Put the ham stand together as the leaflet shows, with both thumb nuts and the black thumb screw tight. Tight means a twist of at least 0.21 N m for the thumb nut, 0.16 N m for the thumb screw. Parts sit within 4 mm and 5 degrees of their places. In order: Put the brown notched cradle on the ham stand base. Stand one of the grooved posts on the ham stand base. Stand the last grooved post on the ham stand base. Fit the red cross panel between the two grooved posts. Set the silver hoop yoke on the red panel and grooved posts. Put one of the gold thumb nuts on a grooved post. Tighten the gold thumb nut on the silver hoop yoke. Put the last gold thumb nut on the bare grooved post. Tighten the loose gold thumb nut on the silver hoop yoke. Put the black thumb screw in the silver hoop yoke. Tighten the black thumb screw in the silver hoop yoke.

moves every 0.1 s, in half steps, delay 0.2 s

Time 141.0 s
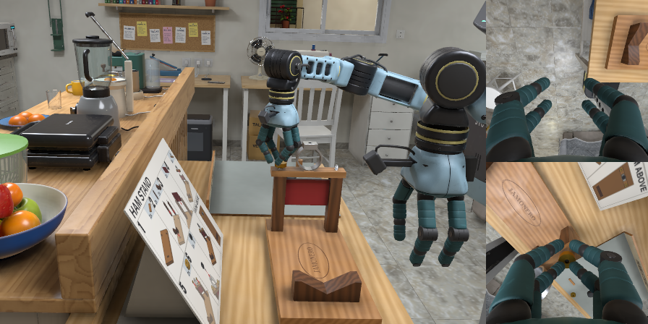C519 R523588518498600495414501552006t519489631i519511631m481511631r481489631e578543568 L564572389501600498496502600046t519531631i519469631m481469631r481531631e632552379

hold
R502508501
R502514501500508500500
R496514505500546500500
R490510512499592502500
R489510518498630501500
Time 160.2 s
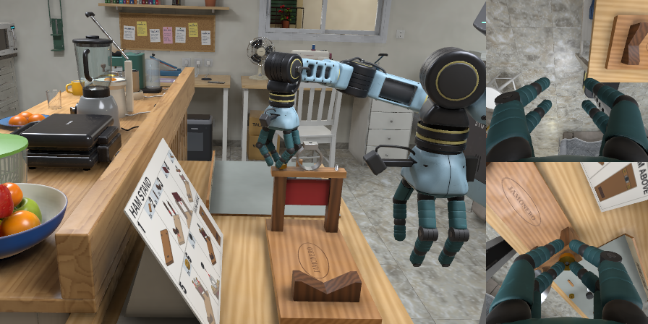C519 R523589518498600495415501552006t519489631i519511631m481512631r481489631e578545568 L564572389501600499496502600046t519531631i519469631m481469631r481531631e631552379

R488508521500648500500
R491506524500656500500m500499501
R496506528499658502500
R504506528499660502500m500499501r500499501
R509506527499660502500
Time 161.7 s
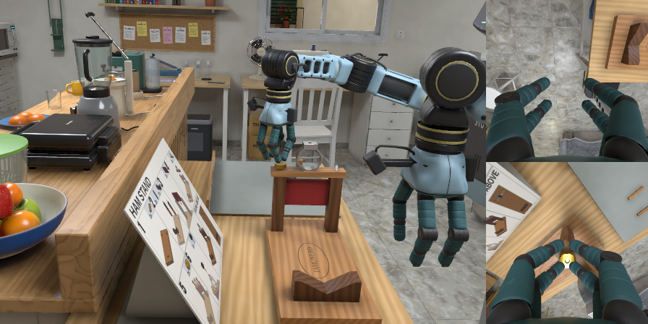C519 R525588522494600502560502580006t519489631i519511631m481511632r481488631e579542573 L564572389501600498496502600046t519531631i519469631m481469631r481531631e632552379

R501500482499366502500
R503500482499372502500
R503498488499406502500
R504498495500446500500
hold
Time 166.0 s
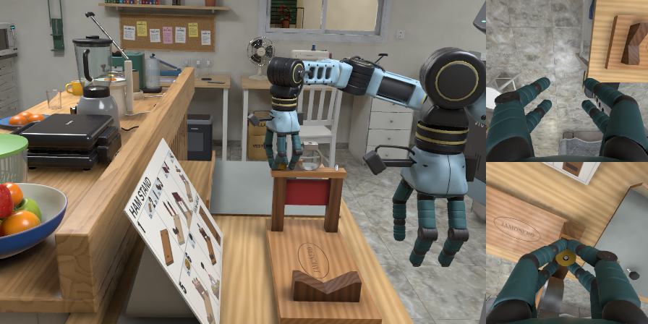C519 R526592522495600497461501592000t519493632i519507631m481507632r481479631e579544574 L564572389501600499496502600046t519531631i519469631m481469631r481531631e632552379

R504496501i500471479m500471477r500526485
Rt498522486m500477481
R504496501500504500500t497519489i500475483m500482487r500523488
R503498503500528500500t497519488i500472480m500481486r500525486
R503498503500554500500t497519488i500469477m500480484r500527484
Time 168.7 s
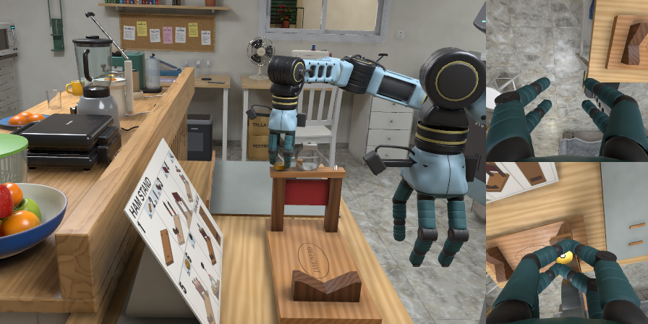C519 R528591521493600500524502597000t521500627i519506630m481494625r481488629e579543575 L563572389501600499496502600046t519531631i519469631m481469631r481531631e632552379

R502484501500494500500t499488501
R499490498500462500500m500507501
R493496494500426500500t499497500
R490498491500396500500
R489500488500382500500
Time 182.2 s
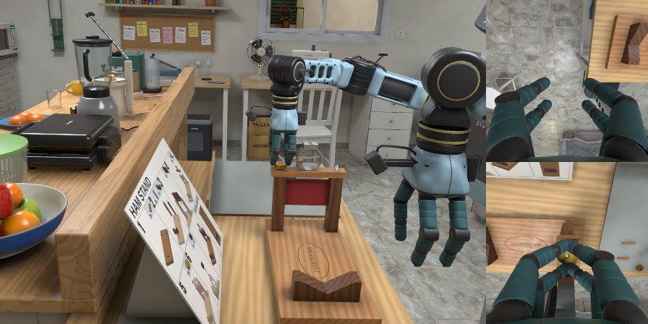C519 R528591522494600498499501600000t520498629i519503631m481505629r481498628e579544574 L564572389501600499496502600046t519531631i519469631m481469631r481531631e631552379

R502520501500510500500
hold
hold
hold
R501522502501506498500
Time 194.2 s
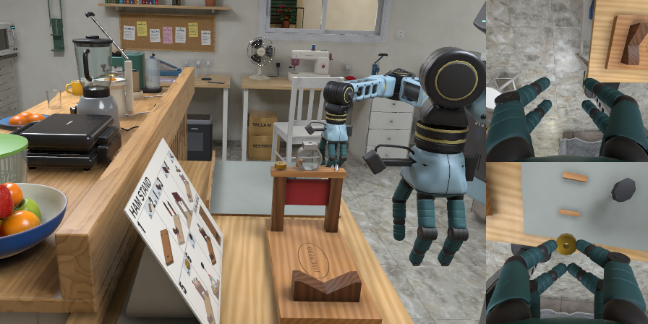C519 R571612582493600498481501598023t519479631i519519631m481508627r481492627e627557631 L564572389501600498496502600046t519531631i519469631m481469631r481531631e631552379

R493396357501448498500m500498499r500502499
R493398355501450498500
R493400355500452500500t500508497i500488495m500500501r500499500e409424395
R495404351500456500500t500507498i500489496m500501501e419426383
R495414357500462500500t500506498i500490497m500502501r500498501e432434381
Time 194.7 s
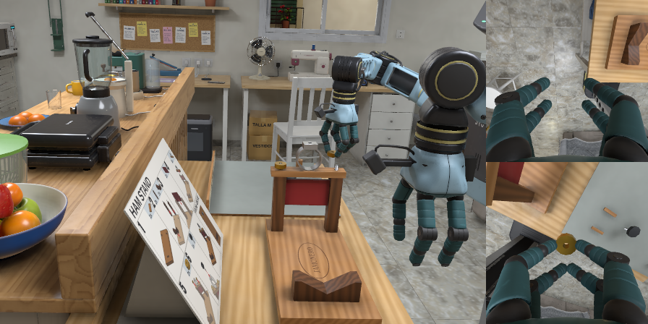C519 R568592555495600498448499586023t519479631i519519631m481507627r481493627e605542618 L563572389501600498496502600046t519531631i519469631m481469631r481531631e632552379

R498456391498472499500
R500498434
R502518471i500489496
hold
Rm500499500r500501500
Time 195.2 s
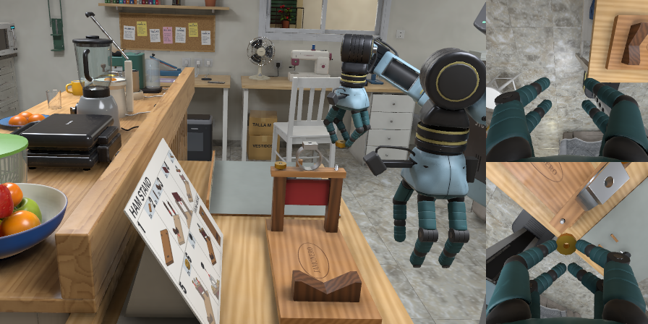C519 R566579531496600498430498571023t519479631i519519631m481509628r481491628e593531598 L564572388501600499496501600046t519531631i519469631m481469631r481531631e631552379

Rt500507498
Ri500488496m500499499
hold
R499502502
R497510497501500498500t500506498i500489496m500501500r500499500
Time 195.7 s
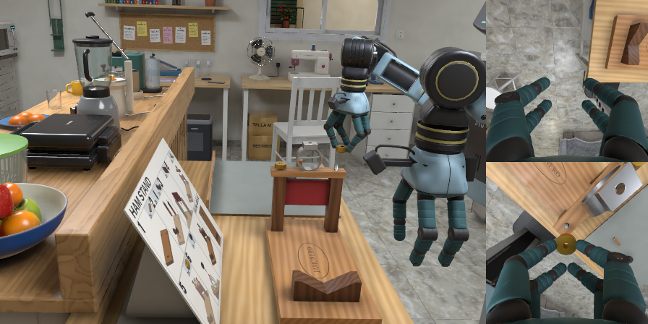C519 R566581529496600497429499570023t519479631i519519631m481508628r481492628e592532597 L564572389501600499496502600046t519531631i519469631m481469631r481531631e631552379

R492520491501502496500
R487526486502502494500
R486530484502502494500t500508498i500488496m500499500r500501499
R489528488t500509497i500486495m500497499r500503498
R495522495t500510497m500496499r500504498
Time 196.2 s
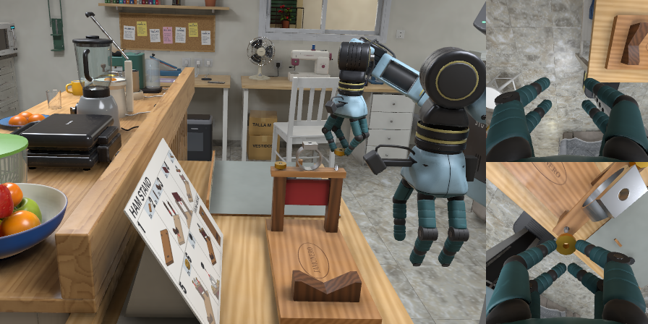C519 R565584528498600498429500571023t519479631i519519630m481508627r481491628e590533596 L564572389501600498496502600046t519531631i519469631m481469631r481531631e631552379

R499516502
R503512503i500485495
R503512505
R501514502
Rt500508498i500486495m500499500r500501500
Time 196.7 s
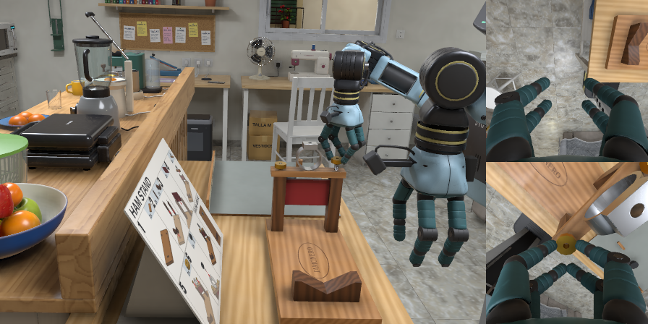C519 R563588527499600498430501571023t519480630i519519630m481507627r481493627e588535594 L564572389501600498496502600046t519531631i519469631m481469631r481531631e631552379

hold
hold
Ri500487496m500500499r500501500
Rt500507498i500488496
Rm500501500r500499500
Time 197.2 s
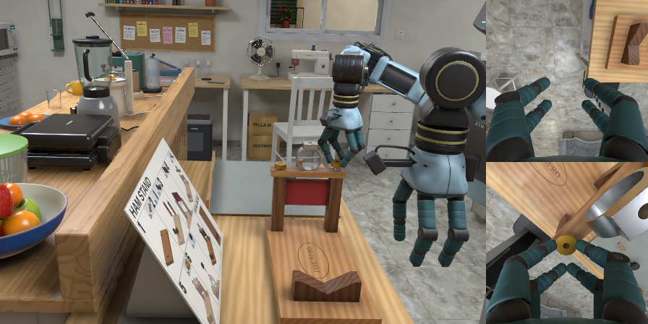C519 R563590527499600498430501571023t519479631i519519631m481507627r481492627e588535594 L564572389501600499496502600046t519531631i519469631m481469631r481531631e631552379

R503500503i500489496
R503506503i500488496r500501500
R503510503t500508498i500487496m500499500
Ri500486495m500498499r500502499
R504504501500506500500i500487495
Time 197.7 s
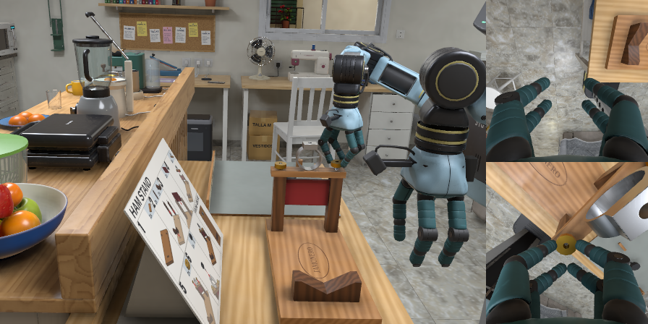C519 R563590527499600498430501571023t519479631i519519631m481508627r481492627e588536594 L564572389501600499496502600046t519531631i519469631m481469631r481531631e631552379

R505504497500542500500m500499500
R509502492498586499500e504484493
R510502486498620499500e507476491
R509502484498636499500e508472488
R507502481499642498500
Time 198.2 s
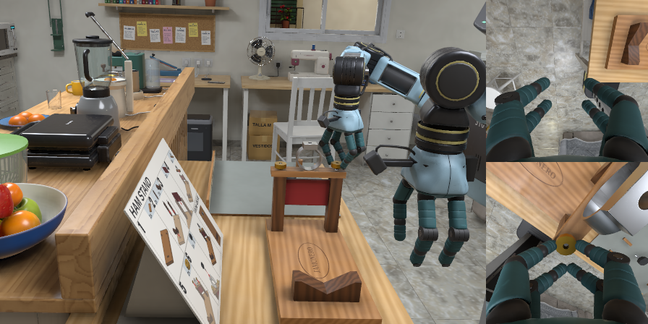C519 R564591526499600498443501582023t519479631i519518630m481507627r481493627e588535594 L564572389501600499496502600046t519531631i519469631m481469631r481531631e631552379

R503500482501644498500
R499502483501646498500i500488496r500500501
R494502484500638500500e507472483
R495502488500602500500e506478487
Re505486491
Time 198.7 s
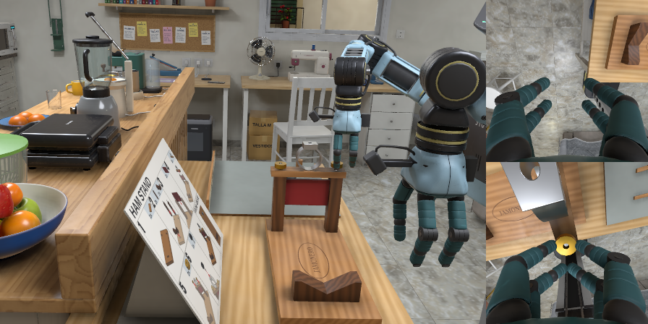C519 R567591521498600499533502594023t519479631i519518630m481507628r481493627e590530592 L564572389501600498496502600046t519531631i519469631m481469631r481531631e631552379

R501502498498526499500t500507498i500489497m500501500
Ri500490497r500499500
R501502502t500506498
Rm500501500
R501502502500500500500t500505499i500492498
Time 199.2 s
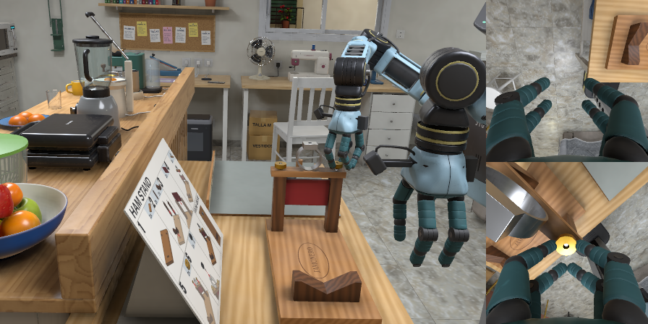C519 R567591517498600500571502571023t518479631i519519630m481508628r481492628e591527590 L564572389501600499496502600046t519531631i519469631m481469631r481531631e631552379

Rt500502500i500497499
Rt500499500i500501500
Rt500497500i500503500m500503500r500497500
Rt500495500i500505500m500505500r500495500
Rt500492500i500508500m500514502r500486502
Rt500497500i500506500m500514502r500485502
Ri500503500m500512502r500487502
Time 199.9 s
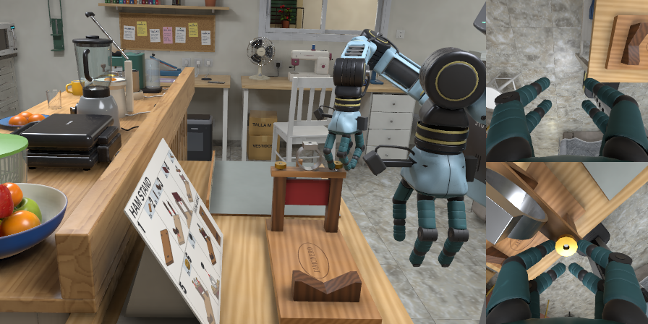C519 R567591518498600500571502570029t518476631i519522631m481511628r481489628e591527590 L563572389501600499496502600046t519531631i519469631m481469631r481531631e631552379

Rm500507502
Rm500504501r500496501
R501498502
R501490502
R501480502
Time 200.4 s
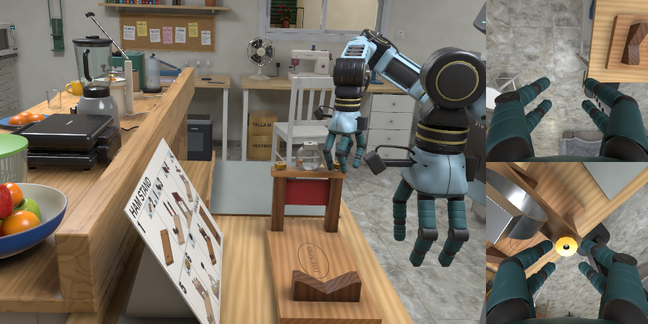C519 R567591518498600500571502571038t518473631i519527631m481526631r481474630e591527590 L564572389501600499496502600046t519531631i519469631m481469631r481531631e631552379

R502476501503500503500
R502476499507500506500
R503484497507500506500m500501500
R502490499505500505500
hold
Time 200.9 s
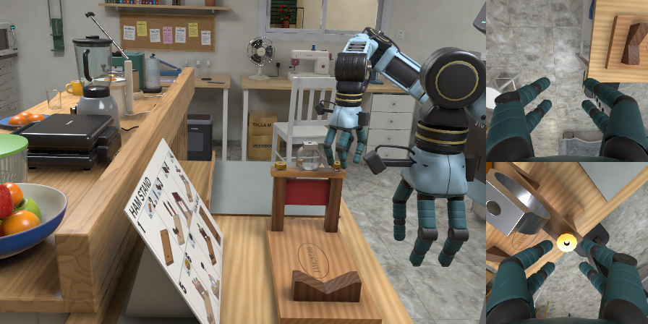C519 R567588517496600502571502571038t518473631i519527631m481526631r481473631e591526590 L564572389501600498496502600046t519531631i519469631m481469631r481531631e631552379

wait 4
R503500503
hold
hold
R507498510500460500500t500505500i500495500m500495500r500505500
R512498516500418500500t500511500i500489500m500489500r500511500
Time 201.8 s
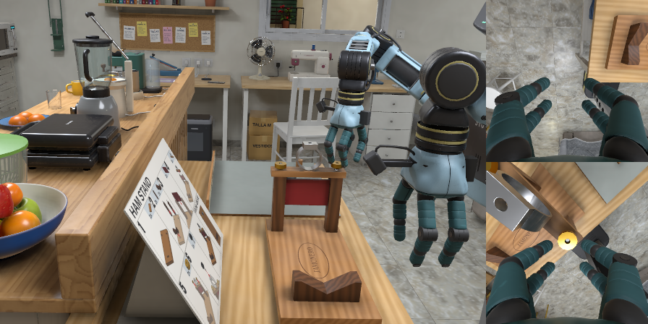C519 R567587517494600503571502571038t518473631i519527631m481527631r481473631e592525589 L564572389501600499496502600046t519531631i519469631m481469631r481531631e631552379

R512498522500384500500t500511500i500489500r500511500
R510500524500372500500t500511500i500489500m500489500r500511500e495528524
R506500524500366500500t500502499i500496499m500496499r500504499e495526524
R501498525500366500500t500510496i500485494m500485494r500516494e496526522
R499500525500364500500t500501500i500498500m500498500r500502500e495528519
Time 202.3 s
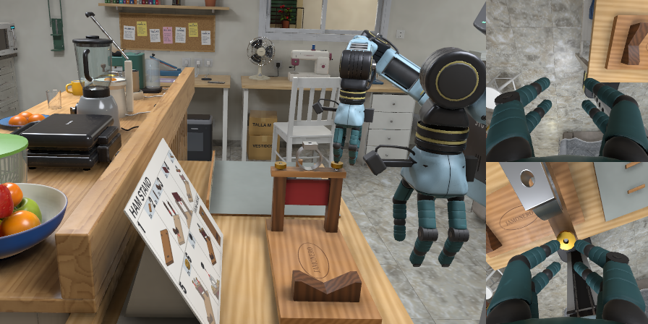C519 R568587521493600500527502596016t518485631i519517631m481517631r481484631e591528592 L564572389501600499496501600046t519531631i519469631m481469631r481531631e631552379

R496500522500364500500t500509497i500488495m500488495r500513495
R492502521500364500500t500499502i500503503m500503503r500496503
R489502516500372500500t500504499i500493498m500493498r500507498
R490508512500406500500t500497502i500504503m500504503r500495503
R496516507500452500500t500504499i500494498m500494498r500507497
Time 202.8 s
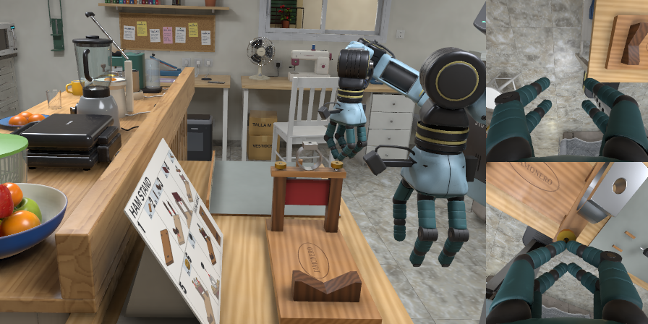C519 R565587527496600495440502580000t518492629i519507628m481507628r481494628e590534596 L564572389501600499496501600046t519531631i519469631m481469631r481531631e631552379

R504514499500524500500t500497502i500505502m500504502r500496502e499498496
R512510493500584500500i500504502e502482492
R514508487502628501500e504474485
R511508482501648498500t501495502i500504502m500502501r500497501e504472480
R508508479501656498500e503470476
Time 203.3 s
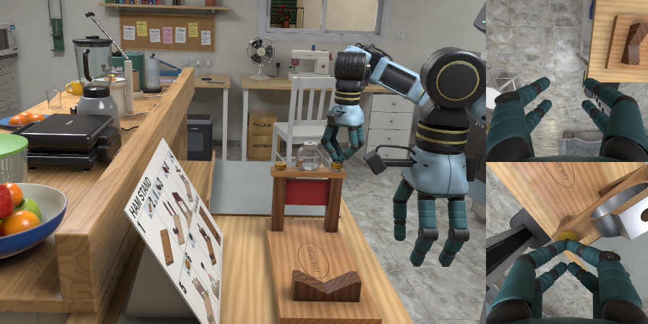C519 R563589527497600494424502564000t518492630i519508629m481509630r481492630e590536597 L564572389501600499496502600046t519531631i519469631m481469631r481531631e631552379

R504508478501658498500t501494502i500505502e503468474
R500508479501660498500t501494503i500506503
R495508480500660500500t501494503i500507503
R490508483500660500500t501494503
R487508486501652498500t501494503i500507503e505468468
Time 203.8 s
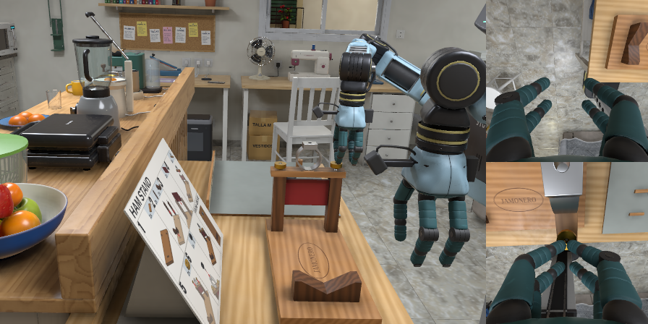C519 R568589522494600499514502599000t518491630i519508630m481511631r481489631e591530593 L564572389501600499496501600046t519531631i519469631m481469631r481531631e631552379

R488500490501612498500t501493503i500508503
R494494498501558498500i500508503
R503494505500482500500i500508503
R511494513500418500500i500502501
R515496519500376500500i500497499
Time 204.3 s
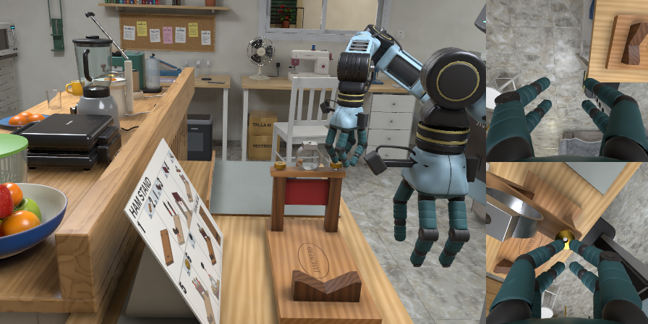C519 R566588516496600505585501553007t519489632i519512632m481511631r481489631e592524588 L564572389501600499496502600046t519531631i519469631m481469631r481531631e631552379

R514498523500356500500t500502499i500495498
R509498526500348500500t499504498e494532527
R505500526500344500500t499504498e495532526
R499500527500344500500t499503499e495532524
R495500526500344500500e495532519
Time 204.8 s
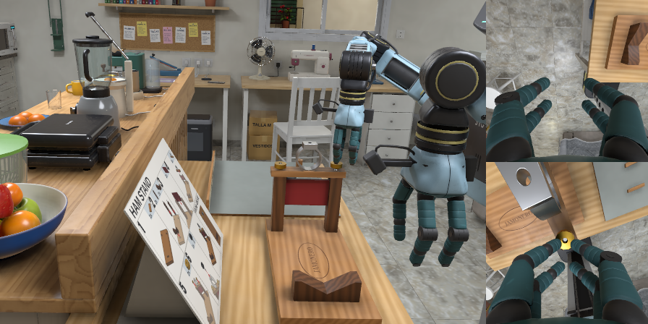C519 R568588521494600500527501596010t519486632i519512632m481511631r481489631e591529592 L564572389501600499496501600046t519531631i519469631m481469631r481531631e631552379

R491500524500344500500t500501500e493532517
R488500520500352500500e492530512
R490500514500390500500
hold
hold
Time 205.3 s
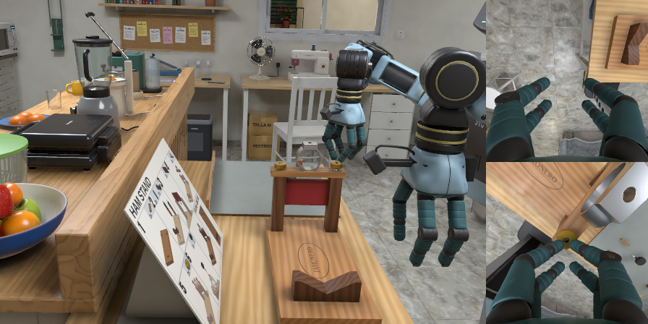C519 R564588527496600495429501571006t518489631i519511631m481511631r481489631e590535597 L564572389501600499496501600046t519531631i519469631m481469631r481531631e631552379

hold
hold
R503500503
R503502503
R503508503
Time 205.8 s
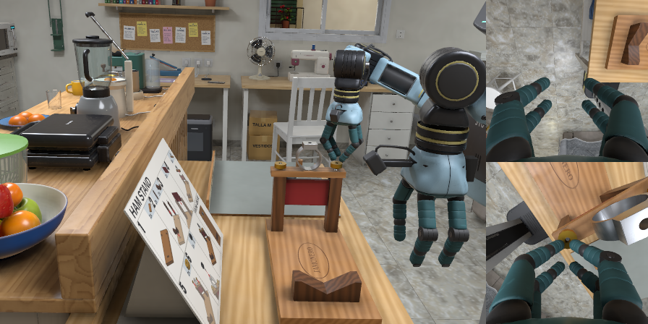C519 R562588528498600494413501549006t518489631i519511631m481511631r481489631e589537597 L564572389501600499496502600046t519531631i519469631m481469631r481531631e632552379

R504514501500506500500
R507514496500546500500
R513512491500592500500
R515512485501630498500e502478486
R513512483501648498500e504472480
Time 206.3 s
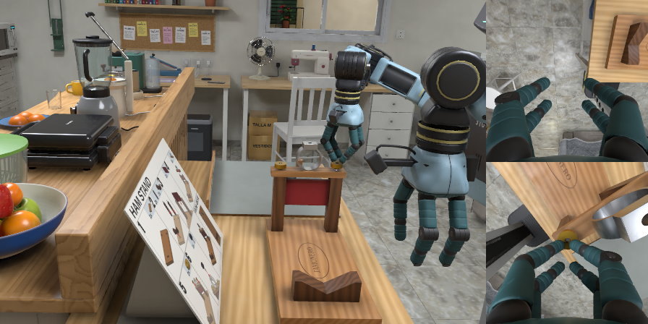C519 R563588528497600494419501558006t518489631i519511631m481511631r481489631e589537597 L564572389501600499496502600046t519531631i519469631m481469631r481531631e631552379

R508512479501656498500e503468476
R504512478501658498500t501500500e502470471
R500510477501658498500e501470469
R496510478501658498500e501470467
R491510481501658498500e501470467
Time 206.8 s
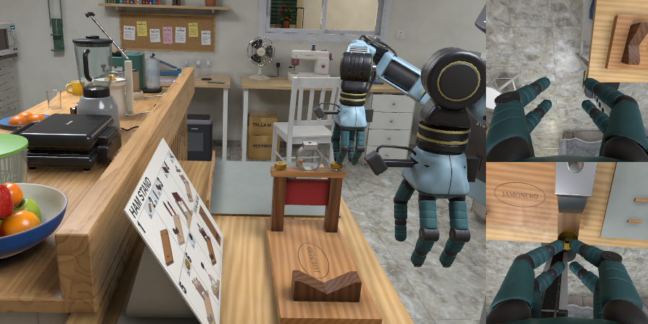C519 R568589522493600498504502600006t518489631i519511631m481511631r481489631e590531594 L564572389501600499496501600046t519531631i519469631m481469631r481531631e631552379

R487508486501650498500e504472470
R490502493501612498500
R494494498501558498500t501501501
R504492507498482499500
R511492513498418499500
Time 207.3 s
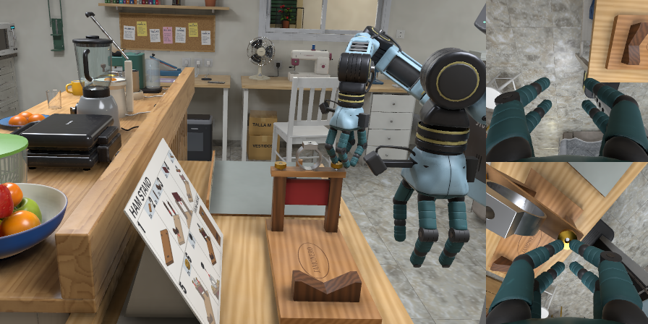C519 R566589516495600505583501555006t519489631i519511631m481511631r481489631e591525588 L564572389501600499496501600046t519531631i519469631m481469631r481531631e631552379

R515494519500374500500
R515496521500354500500t499500500e492528523
R510500524500348500500e493530523
R506502524500346500500e495530524
R501502527500344500500e493534523
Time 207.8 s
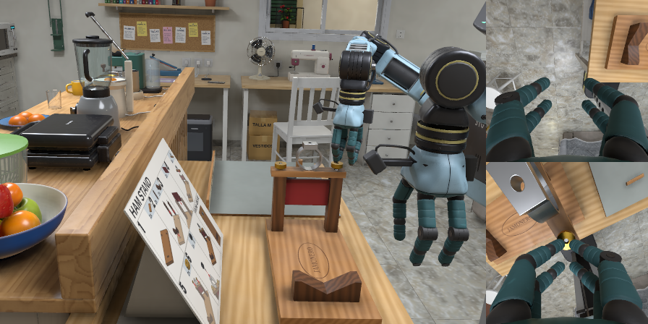C519 R568587520494600501536501593005t519489632i519511631m481511631r481489631e591528591 L564572389501600499496502600046t519531631i519469631m481469631r481531631e631552379

R497500526500344500500e492534521
R492498523500344500500e491532516
R488500520500352500500e493530510
R490508514500390500500
R495516509500444500500
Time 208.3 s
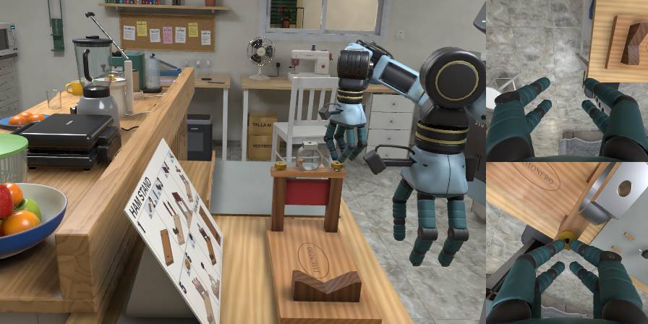C519 R565588527496600495437501578005t518489632i519511631m481511631r481489631e589534596 L564572389501600498496502600046t519531631i519469631m481469631r481531631e632552379

R504514501500520500500
R512510495500584500500t500499500
R513510489500628500500e503478488
R513510485501648498500e502472484
R509508482501656498500e502468478
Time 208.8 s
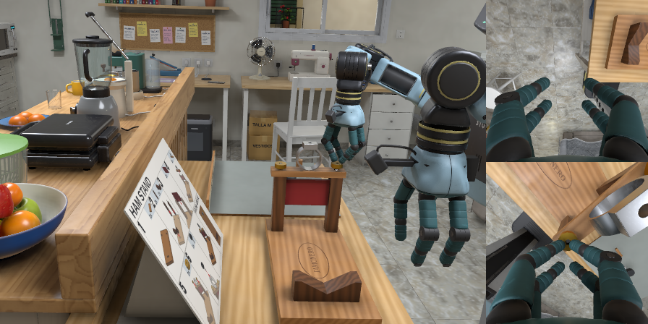C519 R564589527496600494429501571005t518490631i519511631m481511631r481489631e589537597 L564572389501600499496501600046t519531631i519469631m481469631r481531631e631552379

R505508481501658498500e501468473
R500508479501660498500e502470470
R496510478501660498500t501499500e501470467
R491510481501660498500i500501501e503470468
R489508487501652498500
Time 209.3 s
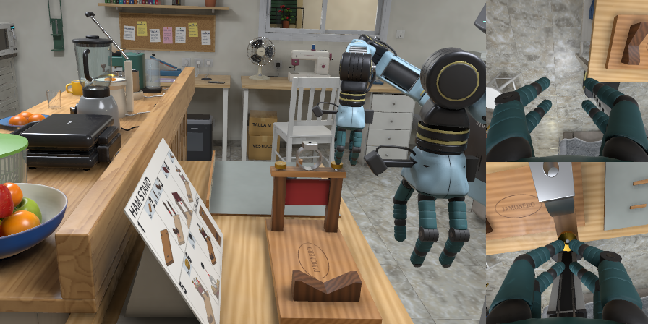C519 R568589521493600500525502597005t518489631i519510631m481511631r481489631e590531593 L564572389501600499496502600046t519531631i519469631m481469631r481531631e631552379

R491500493501612498500i500502501
R496494499500558500500
R505492505500482500500t500500501i500503501
R511492512500420500500t500500501
R516494517500376500500i500501500
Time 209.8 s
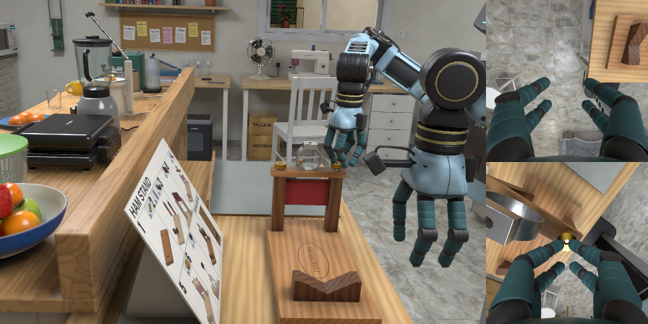C519 R566589516495600505585501553006t519488631i519511631m481511631r481489631e591526588 L563572389501600499496502600046t519531631i519469631m481469631r481531631e631552379

R513498520500356500500t500501500i500499500e493528525
R510498524500348500500e495530526
R505500526500344500500e495530524
R501500527501344498500e495532524
R497500526501344498500e494532521
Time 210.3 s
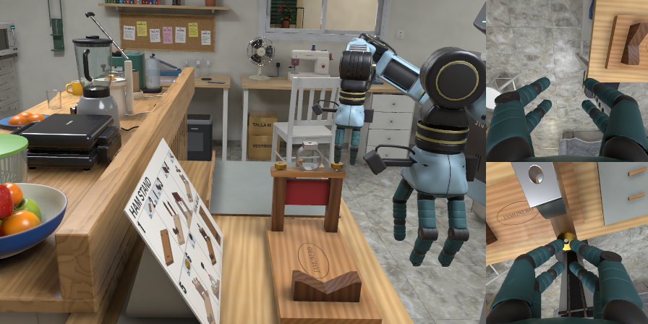C519 R568588522493600500517501599006t519489631i519511631m481511631r481489631e590530592 L564572389501600499496501600046t519531631i519469631m481469631r481531631e631552379

R493500523500344500500e493532517
R488500520500350500500e492530512
R490500514500390500500
R493500509500436500500
hold
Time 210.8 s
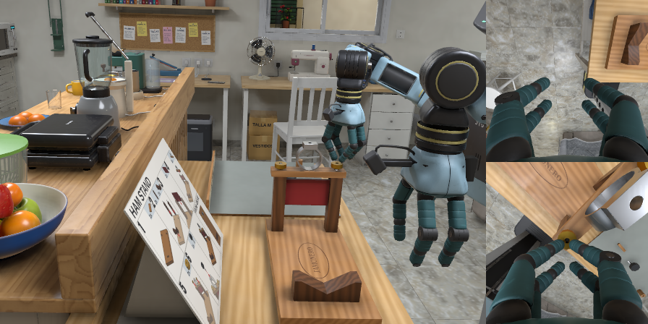C519 R563588527497600495423501564005t519489631i519511631m481511631r481489631e589536596 L564572389501600499496502600046t519531631i519469631m481469631r481531631e632552379

hold
hold
hold
R501506502
R503514503500508500500
R509514498500548500500
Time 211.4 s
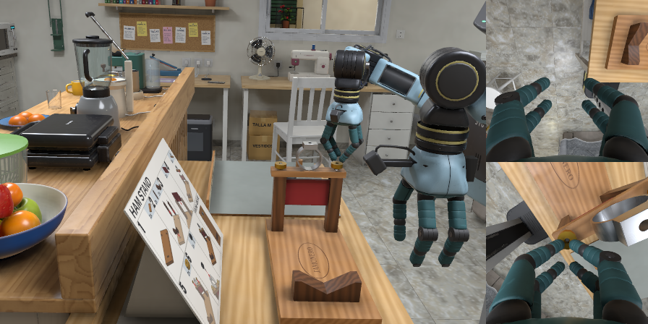C519 R562588528498600494413501549005t519489631i519511631m481511631r481489631e589538597 L564572389501600499496502600046t519531631i519469631m481469631r481531631e632552379

R514510494500594500500
R516510488500630500500e503480488
R515510483500648500500e503474482
R510510480501654498500e502470478
R506510479501656498500e501470473
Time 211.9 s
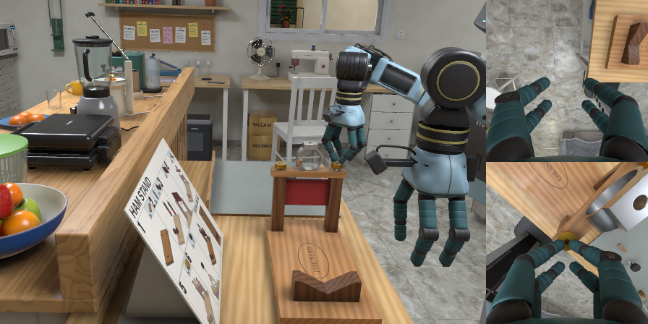C519 R565589527496600495437501577005t519489631i519511631m481511631r481489631e589536596 L564572389501600499496502600046t519531631i519469631m481469631r481531631e632552379

R500510479501658498500e502470471
R495510480501658498500t500499500e502470470
R491510481501658498500
R486508484501650498500i500501500
R489502488500612500500
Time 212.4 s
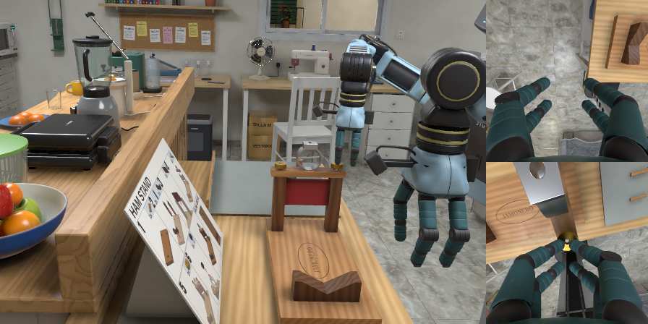C519 R568589520493600501535502594005t519489631i519511631m481511631r481489631e590530592 L564572389501600499496502600046t519531631i519469631m481469631r481531631e631552379

R495494496498558499500
R505492505498482499500t500500501
R513492512498418499500i500501501
R515494519500374500500e494522521
R514496523500354500500e495526524
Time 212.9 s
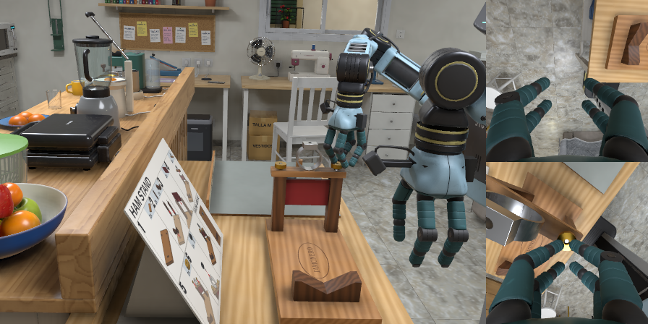C519 R566588516495600504583501555006t518488631i519511631m481511631r481489631e590527589 L563572389501600499496502600046t519531631i519469631m481469631r481531631e631552379

R509500526500348500500i500499500e495528524
R505502526500346500500e495532524
R501500527500344500500e495534524
R496500528500344500500e494534521
R491500524500344500500e493532517
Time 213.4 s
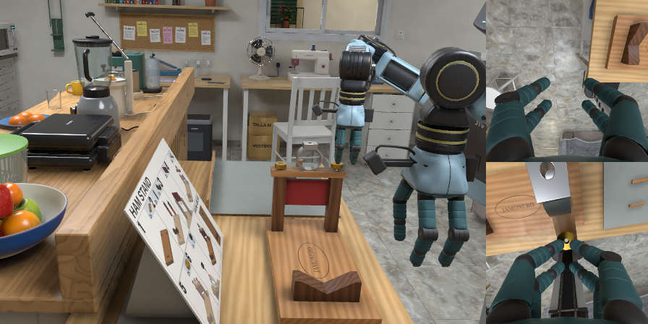C519 R567588523494600499506501600006t518489632i519511631m481511631r481489631e590532593 L564572389501600499496501600046t519531631i519469631m481469631r481531631e631552379

R488502521500352500500e494530513
R489508516500390500500
R496514507500444500500
R504512499500520500500
R512510493500584500500
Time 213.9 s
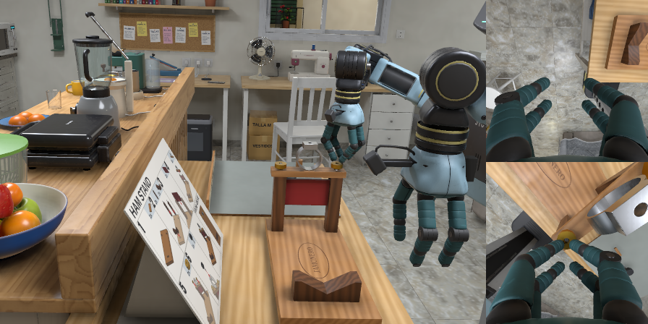C519 R563588528498600494419501559006t518489632i519511631m481511631r481489631e589538597 L564572389501600499496502600046t519531631i519469631m481469631r481531631e632552379

R514510487500626500500
R513510483501648498500e501472482
R510510480501656498500t501500500e502468478
R504510478501658498500e501466473
R500508479501660498500e502470471
